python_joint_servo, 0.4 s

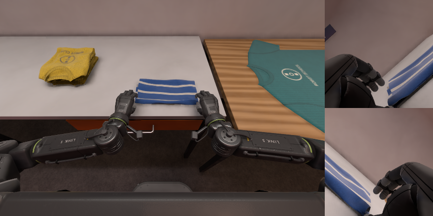R joints 45 61 -85 142 -33 -74 92, 455 -149 851, 69 8 -71, 71 8 70, 32, tips 13 17 104, 18 62 105, 4 62 105, -11 62 102, -24 63 92. L joints 38 54 -76 141 -32 -75 84, 458 115 852, 69 -9 -72, -71 10 -70, 33, tips 13 -17 105, 18 -62 106, 3 -62 105, -10 -62 102, -23 -64 92. Torso joints 610. Base. Head 0 54. Camera 132 -1 1270, 58 0 -82, 0 -100 0
right.servo_j([0.785, 1.071, -1.475, 2.485, -0.570, -1.298, 1.604])
right.gripper.move(0.032)
right.move_thumb(0.013, 0.017, 0.104)
right.move_index(0.018, 0.062, 0.105)
right.move_middle(0.004, 0.062, 0.105)
right.move_ring(-0.011, 0.062, 0.102)
right.move_little(-0.024, 0.063, 0.092)
left.servo_j([0.657, 0.935, -1.329, 2.458, -0.560, -1.309, 1.462])
left.gripper.move(0.033)
left.move_thumb(0.013, -0.017, 0.105)
left.move_index(0.018, -0.062, 0.106)
left.move_middle(0.003, -0.062, 0.105)
left.move_ring(-0.010, -0.062, 0.102)
left.move_little(-0.023, -0.064, 0.092)
torso.move(0.610)
base.move(0.000, 0.000, 0.000)
head.move(0.002, 0.950)

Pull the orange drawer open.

right.servo_j([0.786, 1.071, -1.475, 2.485, -0.569, -1.297, 1.604])
right.move_middle(0.004, 0.062, 0.106)
right.move_ring(-0.010, 0.062, 0.102)
left.servo_j([0.656, 0.938, -1.329, 2.459, -0.560, -1.308, 1.463])
left.move_thumb(0.013, -0.017, 0.104)
left.move_index(0.018, -0.063, 0.105)
left.move_little(-0.023, -0.063, 0.092)
base.move(-0.083, 0.009, 0.000)
